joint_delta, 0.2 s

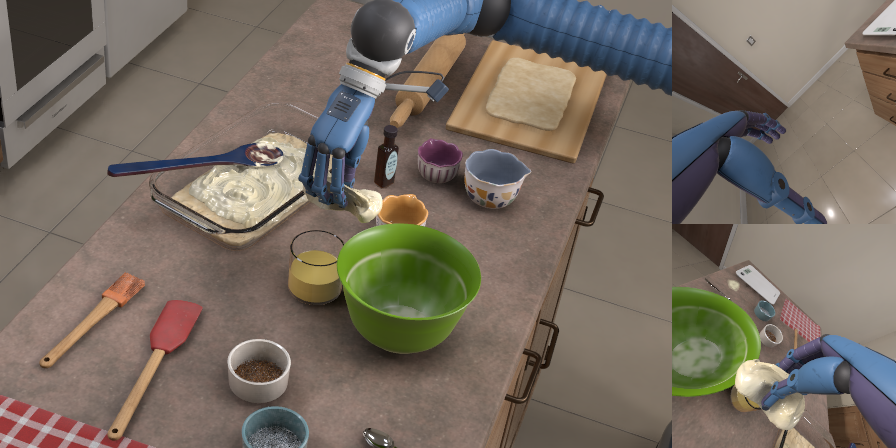R joints 75 95 -51 95 86 -73 12, 575 -809 169, 0 0 -100, 98 -19 0, 14, tips 14 20 144, 24 49 144, 6 49 144, -11 54 138. L joints 98 18 -62 94 58 -106 63, 751 -42 266, 0 0 -100, -100 0 0, 116, tips 15 27 139, 23 -111 142, 6 -111 142, -11 -111 137. Torso joints 314. Camera 1766 -405 1128, -74 -25 -63, -38 92 8

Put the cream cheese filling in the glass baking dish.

R489520494459528519443486t500503500i498495498m500496498r500500500 L499500500500500500500500
